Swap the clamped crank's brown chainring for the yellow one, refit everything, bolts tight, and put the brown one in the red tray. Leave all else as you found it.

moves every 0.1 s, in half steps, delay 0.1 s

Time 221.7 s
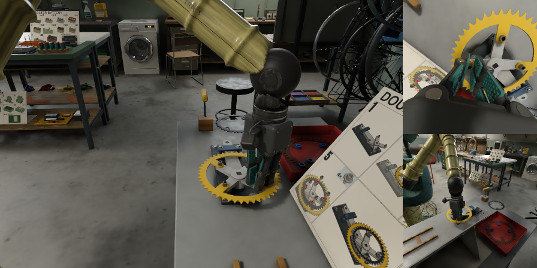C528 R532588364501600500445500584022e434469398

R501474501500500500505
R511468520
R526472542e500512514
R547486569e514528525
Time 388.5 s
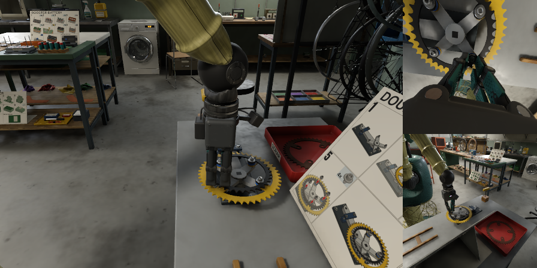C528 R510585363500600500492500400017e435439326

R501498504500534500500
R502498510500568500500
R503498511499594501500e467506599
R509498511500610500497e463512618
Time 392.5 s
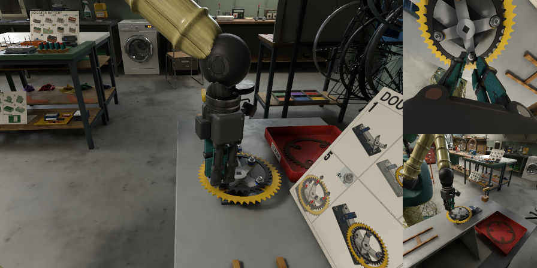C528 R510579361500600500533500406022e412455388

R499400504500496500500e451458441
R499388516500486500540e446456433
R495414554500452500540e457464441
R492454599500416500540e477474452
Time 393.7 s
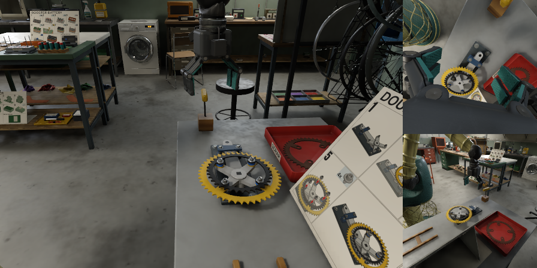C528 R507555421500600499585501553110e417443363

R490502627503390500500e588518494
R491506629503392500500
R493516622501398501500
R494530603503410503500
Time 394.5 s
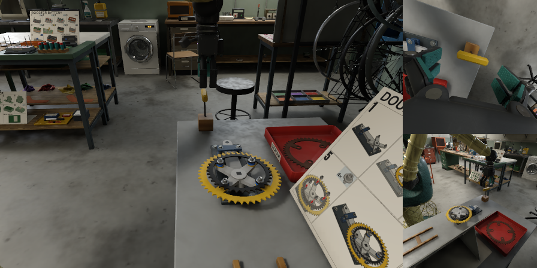C528 R505564457500600499495501600110e442453368

hold
hold
R496524504496500493490
R493548507491502489500
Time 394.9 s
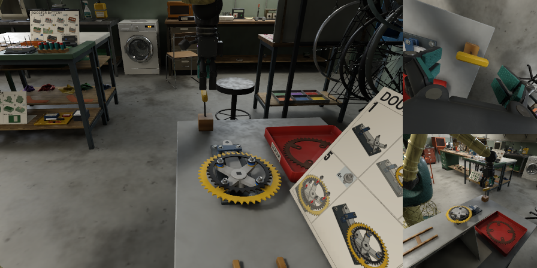C528 R504566457502600499495501600105e441454370

R492558509494502492500
R492548506
R494528500
R497508500500500500500
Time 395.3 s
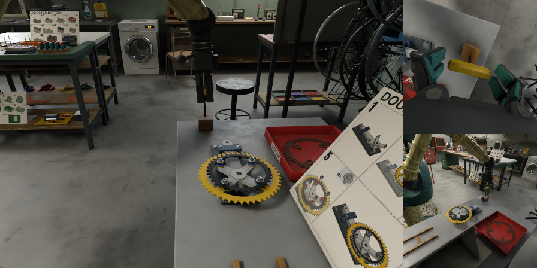C528 R503576458506600496496504600100e439456376

hold
R499498501500500500460
R500500500500500500460
R500500500500500500460
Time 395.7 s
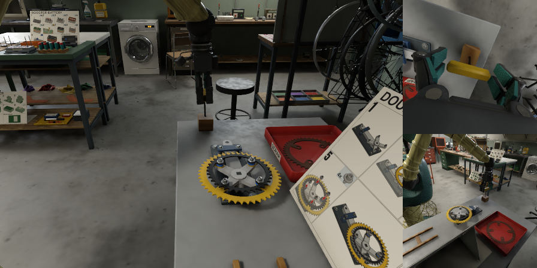C528 R503577458506600496496504600087e439456377

R499500501500500500460
R500500500500500500490
R500500500500500500490
R500500500500500500490
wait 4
R503496497504500504500
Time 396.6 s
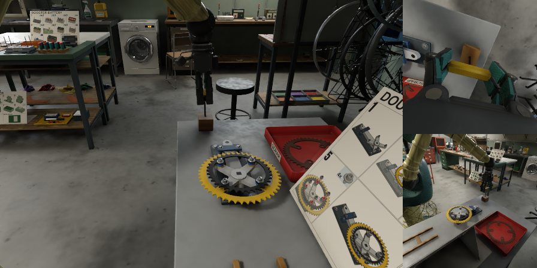C528 R503576458506600496496504600079e439456377

R506492494509500511500e542498463
R507478496507500510500e535496464
R503464497
R496450501
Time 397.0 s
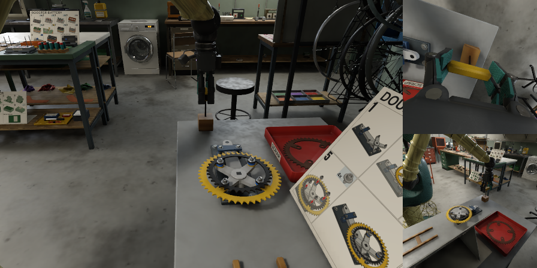C528 R505573457500600500496500600079e444455371

R494440500499496499500
R501426493500480500500
R507420479501462501500
R515442442500450503500
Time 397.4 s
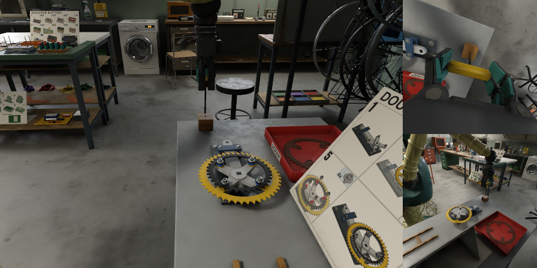C528 R504562457501600500489500599079e442452367

R526470405499444501500
R532490385500442500500e550488378
R533498381500444500500e551496374
R533500381497446500500e547502378
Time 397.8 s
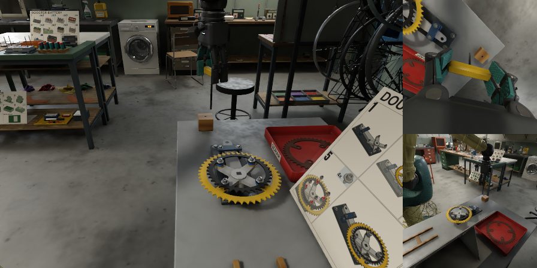C528 R510553435500600501446499584079e453448337

R533500387497450500500
R526502411497460500500
R518502436499472499500
R514500452499476499500
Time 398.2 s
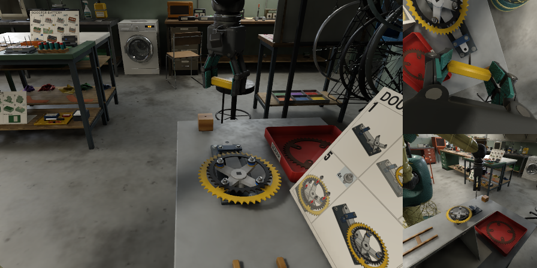C528 R516553415500600501422499563079e460450319

R512498453497478500500e498500465
R514500449499478501500e446470515
R514500452500478500500e406450556
R510494456499478499500e407456563
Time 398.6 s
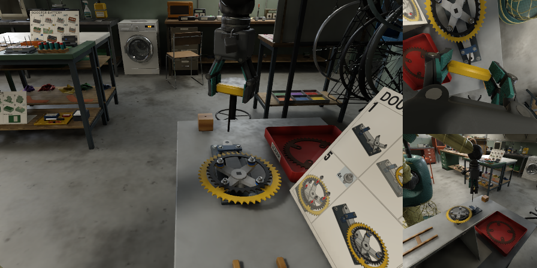C528 R520554404499600500412499548079e456448313

R508494455499478499500e426470553
R514498452499478499500e442480539
R519500440499474499500e451484533
R523498419499462499500e449484532
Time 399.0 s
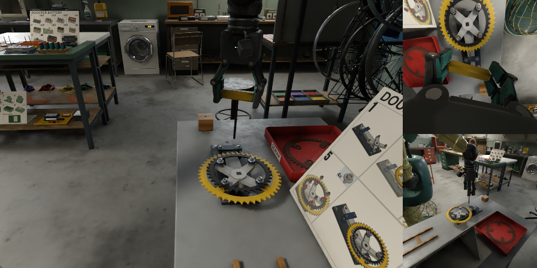C528 R523553392500600500405500530079e438440325

R525498401500454500500e456488527
R527502395500452500500e470492519
R526512408499458499500e485498516
R515526445497474500500e496502530
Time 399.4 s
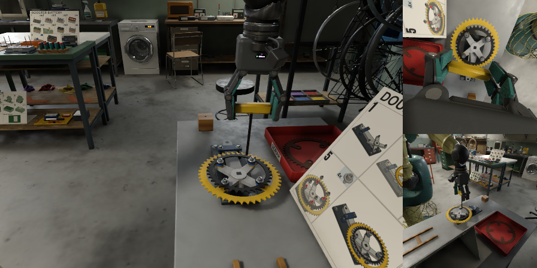C528 R529554371500600501400500497079e431438329

R504532479497488500500e502506538
R501520496e500504528
R500504500499500499500e499500510
R499498499
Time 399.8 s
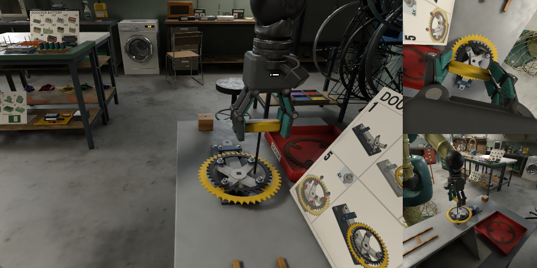C528 R530559366500600500401500488079e432439334

hold
R501500501500492500500e500502503
R507502496500470500500e502504513
R511502491500450500500e503504523
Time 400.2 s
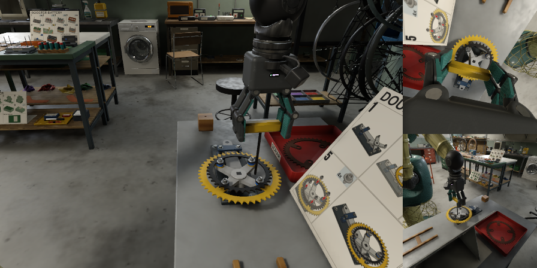C528 R530559365500600500401500483079e432439335

R513502493500446500500e503504523
R510502496500456500500e503504520
R504502496500476500500e499504521
R500504497e496504524
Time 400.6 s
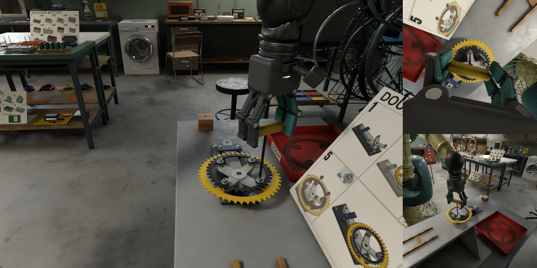C528 R533560364500600500414500450079e432440340

R497504500e495504526
R499504501e495504523
Re499502513
hold
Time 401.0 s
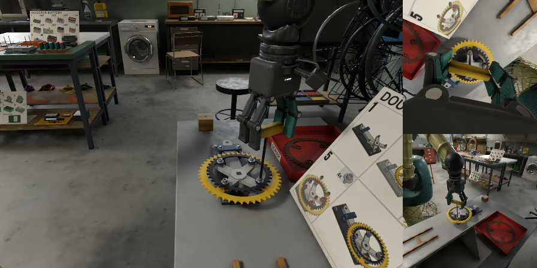C528 R533561364500600500414500449079e431441344

hold
hold
R499500501499528499500
R500502500499558499500
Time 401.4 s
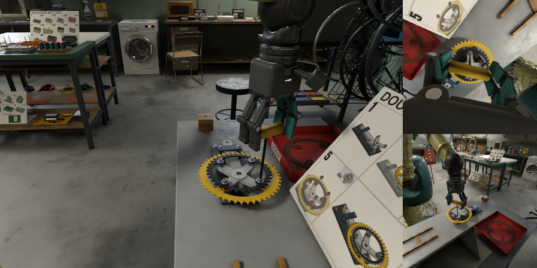C528 R533561364500600500413500451079e431441346

R499502501499582499500e480520586
R500502500499598499500e477528606
R500502500497606500500
R500502500497608500500e481544610
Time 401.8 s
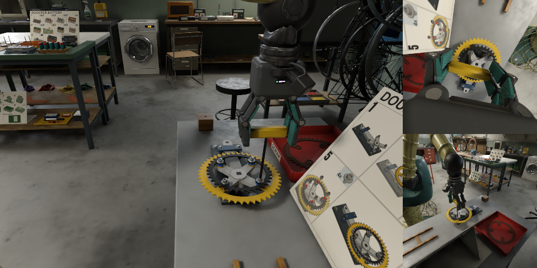C528 R533561364500600501401500515079e427446365

R499502499499608499500
R497502500497608497500e484554605
R497500500497608500500
R499500501496608501500e492562596
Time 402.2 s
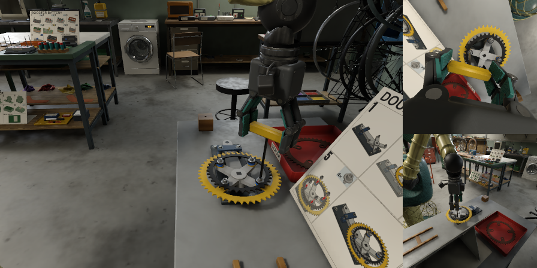C528 R533561363500600501444499583079e424456386

R499500501497608500500
R499500501497608500500e498566582
R497502500497608500500
R499502501497606500500e505566569
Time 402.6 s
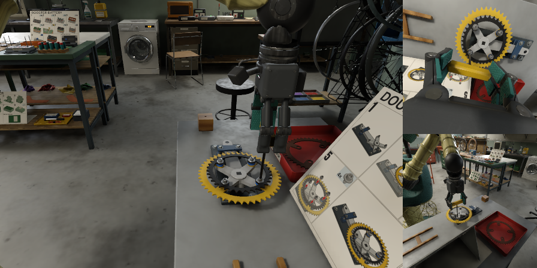C528 R532561364500600501523499597079e423470403

R499502501499606501500
R499502501500604500500e508562555
R497502500500586500500
R499502501499562499500
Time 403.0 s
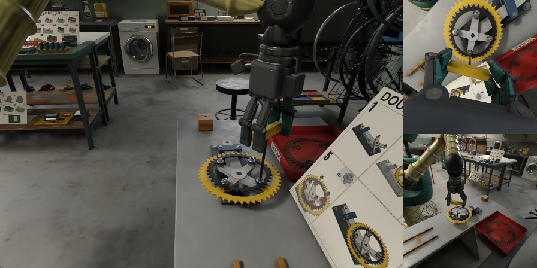C528 R532561364500600500585500552079e425482414

R500502500500532500500e504522516
hold
hold
hold
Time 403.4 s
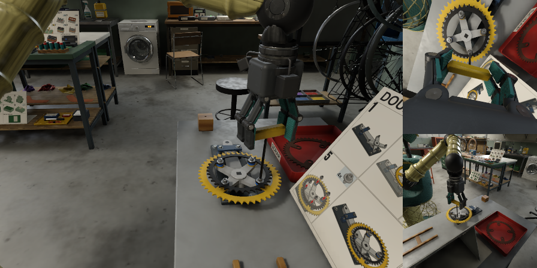C528 R532561364500600500594500533079e425485416

R499502499500522500500
R500502500500546500500
R500502500499564501500e507538527
R500502500499578501500
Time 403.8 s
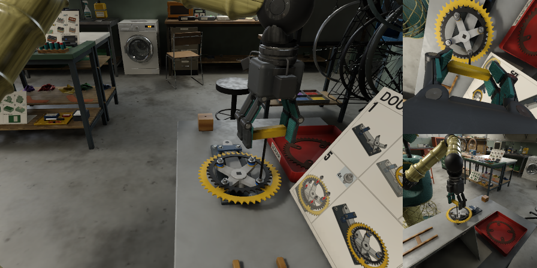C528 R532561364500600500599500517079e426487417

R499502501499586499500e509550531
R497502500499584499500
R499502499500570500500e510538521
R499502499500552500500
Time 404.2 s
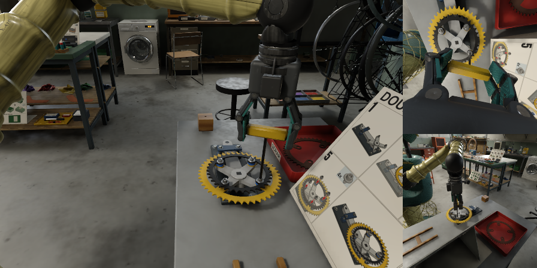C528 R533561364501600500588499453079e428498424

R499502499500530500500
hold
hold
R499502499500488500500
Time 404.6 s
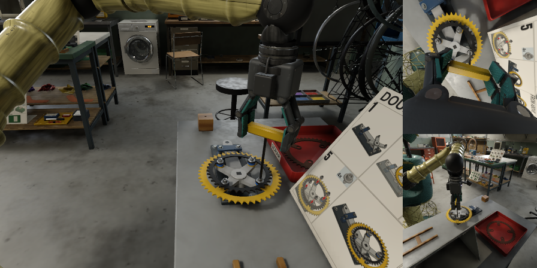C528 R533561364500600500579499439079e428500425

R499502499500476500500
R499498499500480500500e500492494
R499492499
R500486500
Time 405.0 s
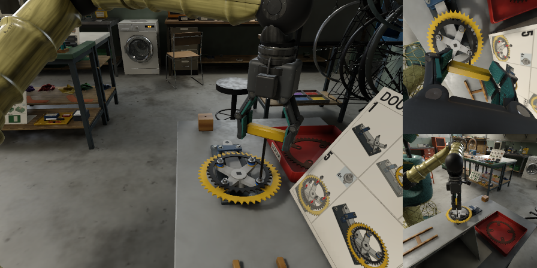C528 R533561364501600500586499449079e428498424

R499482499499494501500
R494488503500462500500e490478490
R489496509501426501500e479462482
R485498513500404500500e470454476
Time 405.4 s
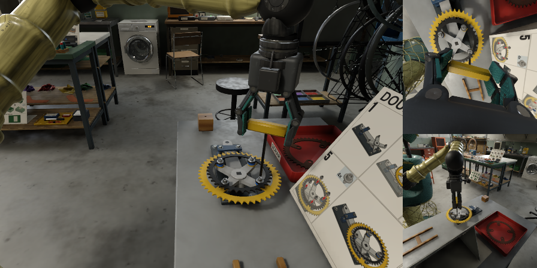C528 R532558365500600500594500467079e426493422

R483496514500398500500e467450473
R483496514500400500500e470452473
R485498513500406500500e480490497
R486500511500410500500e492540531
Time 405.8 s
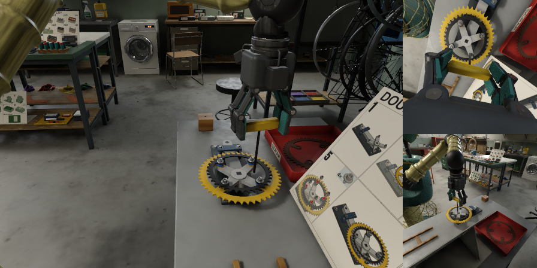C528 R529558367500600500595500532079e421485418

R487502513500412500500e496554538
R487500513500410500500e496552535
R485498510500410500500e496550533
R485498510499410501500e495540526
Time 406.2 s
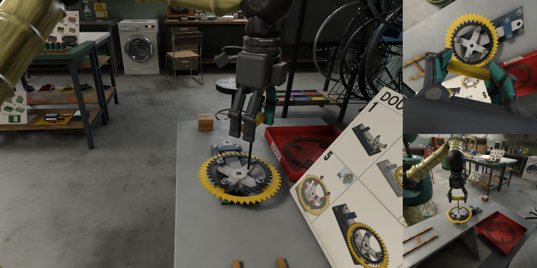C528 R526558370501600500552500585079e419494424

R487500513499410501500e495536523
R487498510500410500500e495540523
R489500509500422500500e496534518
R492500506500446500500e500530514
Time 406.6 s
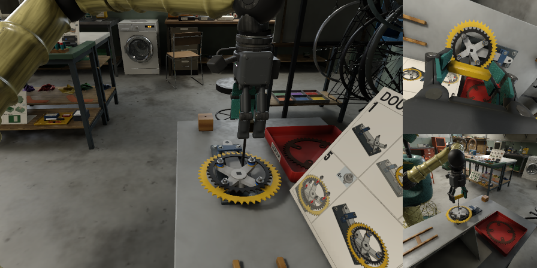C528 R523558372501600500479500598079e417504431

R493500504499464501500e514560525
R496500504500472500500e519572530
R497502506500472500500e516558521
R494500503501470501500e510538513
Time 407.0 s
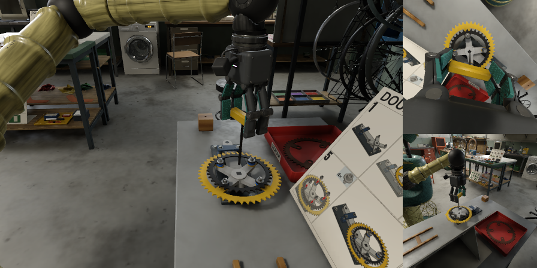C528 R522558373500600500455500589079e419514435

R493498501500472500500e507534510
R496498504500468500500e507534510
R492500509500444500500e511552514
R489500511500418500500e511564517
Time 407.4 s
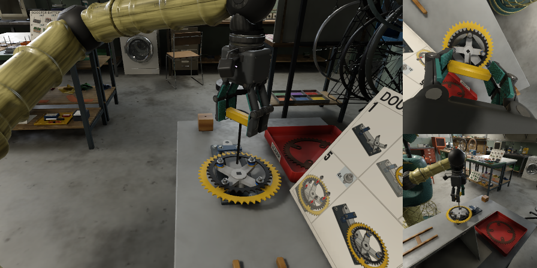C528 R520558375500600500431500572079e421526438

R487500513499406501500e510564515
R485500513499404501500e509558511
R486502511501410501500e507552510
R490506510501424501500e507544507
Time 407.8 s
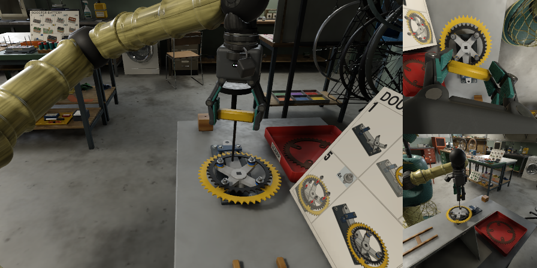C528 R518558377500600500401500510079e422539441

R493506507500448500500e504530504
R497504503500476500500e500514503
hold
R499498499
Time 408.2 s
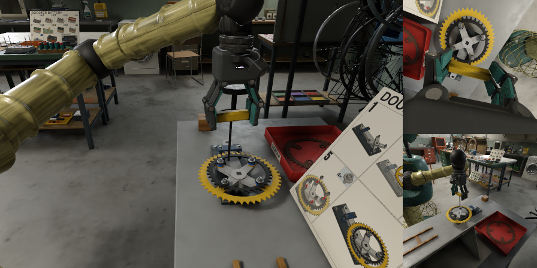C528 R517559378500600500402500478079e423543442

hold
hold
R490500507500502500500e501530504
R482502513500504500500e504558507
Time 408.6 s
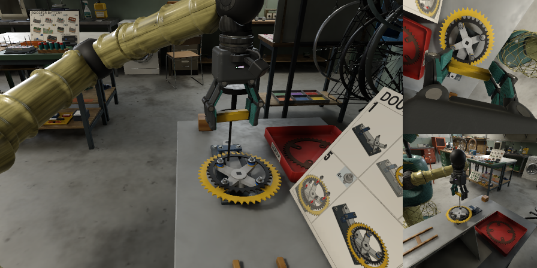C528 R516559379500600500402500479079e423545442

R479504516500504500500e503558506
R480504514501504501500e501548504
R489504509e500528503
Re503508500
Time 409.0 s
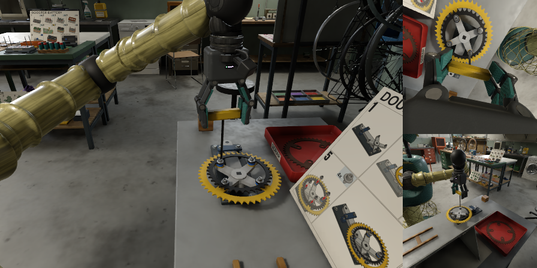C528 R512560382501600500402501482079e423555443

R500504500
R499504499
hold
hold
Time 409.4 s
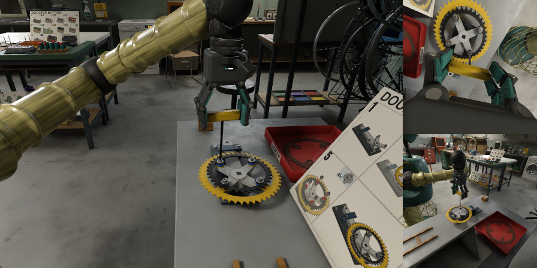C528 R512560382500600500402500482079e423556443

R500500500
hold
R500500500500504500500
R499502499500528500500
R499504499500554500500
R500502500499578499500
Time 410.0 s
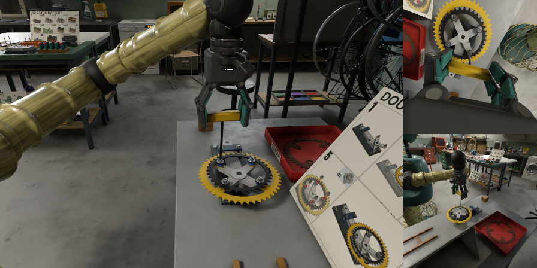C528 R512561382500600501400500497079e423556443

R500502500499594501500
R500502500499600501500
R499502499500602500500
R499502499499602499500
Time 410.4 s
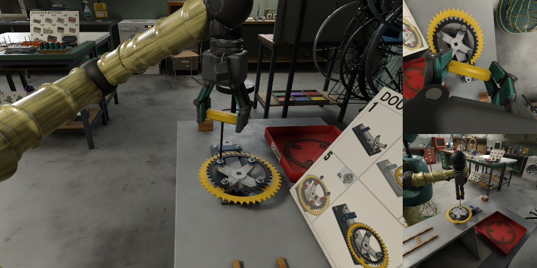C528 R512561382500600500416499554079e424556443

R500502500499602499500
R501502499499602501500e500498500
R501502499500600500500
R501502499499602499500
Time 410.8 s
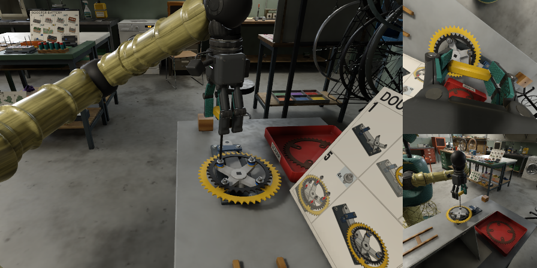C528 R512561382499600501487499599079e424556443

R500502500497602500500
R503502500497602500500e496500501
R501502499499602499500
R501502499499600499500
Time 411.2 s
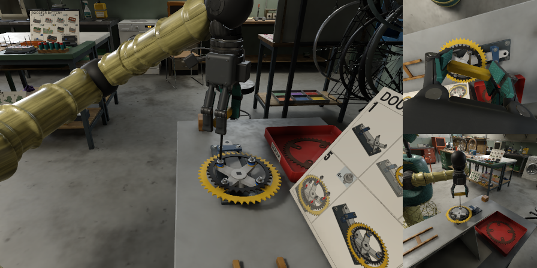C528 R512561382499600500560500580079e424556443

R501502499499570499500
R501502499499530499500
hold
hold
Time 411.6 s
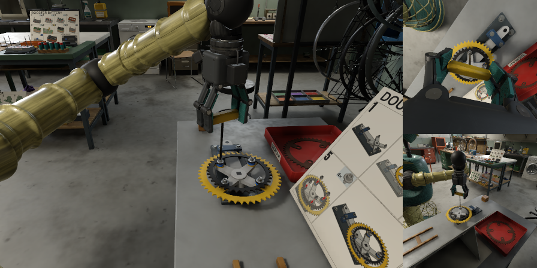C528 R512561382500600501587500548079e424557443

hold
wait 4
R500502500499528499500
R500502500499560499500e497502500
R501502499497582500500
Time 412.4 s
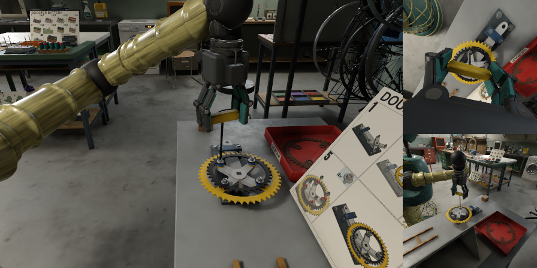C528 R512561382500600501596500528079e424557443

R501502499497594500500e496500501
R501502499499596499500
R500502500499592499500
R501502499499582499500
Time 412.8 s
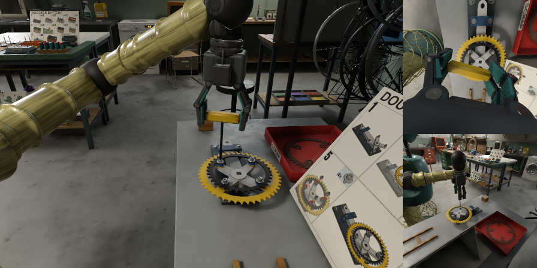C528 R512561382500600500591500459079e424557443

R501502499499570499500e496502501
R500502497499558499500
R500502497499548499500
R500502497499534499500
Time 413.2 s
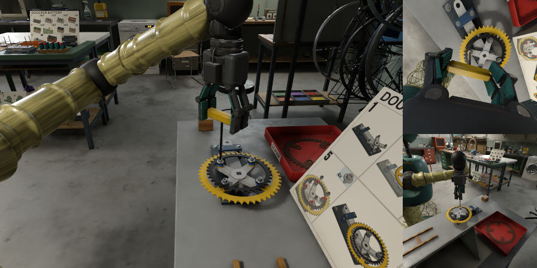C528 R512561382500600500569500427079e423557443

R500502497499520499500
R500502497499514499500
R500502497499514499500
R500502497499514499500
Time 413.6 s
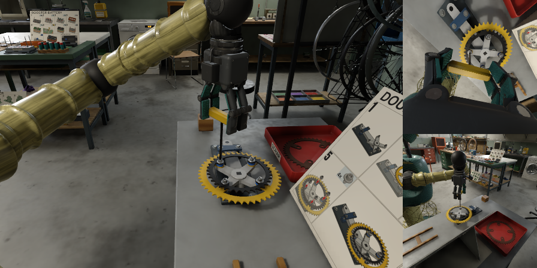C528 R512561382500600500559500419079e424557443

R500502497499512499500
hold
hold
R500502497499490499500
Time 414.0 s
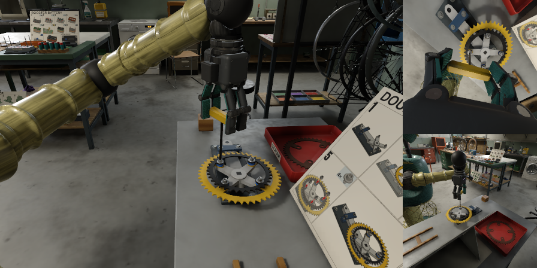C528 R512561382500600500555500416079e424557443

R500500497499476499500e500504500
R501496499497480497500
R501490499
R501484499497496497500
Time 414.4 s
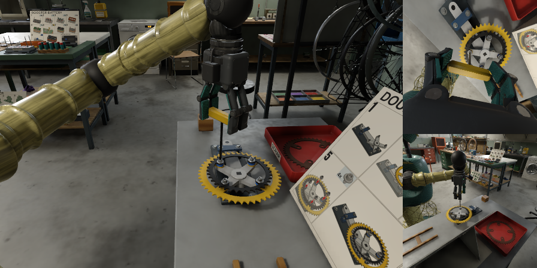C528 R512561382499600500564500423079e424557443

R500484497
R497490500
R499496501
hold
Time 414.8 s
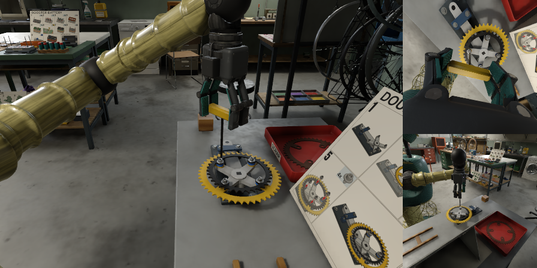C528 R512558382501600499565499424079e423555443

hold
R504498499500460500500e499484499
R511498497499420501500e499474499
R514498497499404501500e503476497
R514500497500400500500e500474497
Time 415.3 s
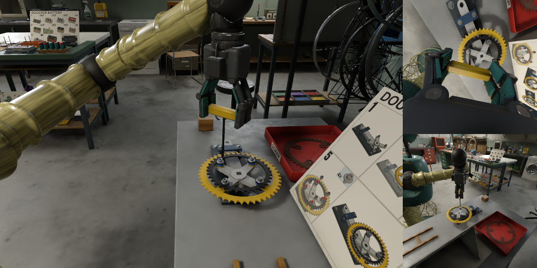C528 R514558382500600499589499454079e423551443

R514500497500398500500e501470496
R513498498499398501500e499466496
R514498497499398501500e499466496
R514498497500396500500e499470496
